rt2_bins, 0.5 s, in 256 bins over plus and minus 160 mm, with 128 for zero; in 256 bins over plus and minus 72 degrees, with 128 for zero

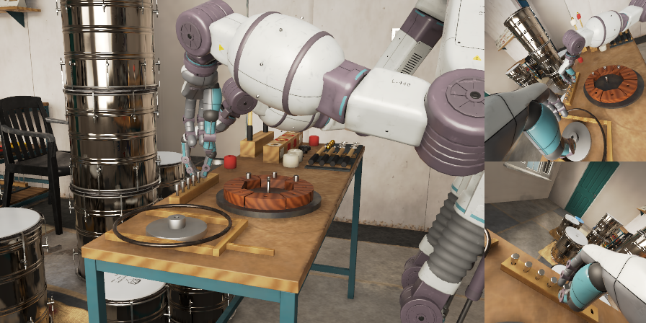R 683 89 62, 0 0 -100, 100 2 0, 4, tips 22 44 152, 34 68 154, 9 69 154. L 520 401 215, 0 0 -100, -64 76 0, 50, tips 21 -23 153, 29 -93 154, 6 -93 154. Camera 103 1283 390, 34 -91 -22, -94 -35 1

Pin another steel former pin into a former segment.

0 128 129 147 128 128 128 255 128 128 128 128 128 128 128 128 128 128 128 128 128 128 128 148 128 128 128 128 128 128 128 128 128
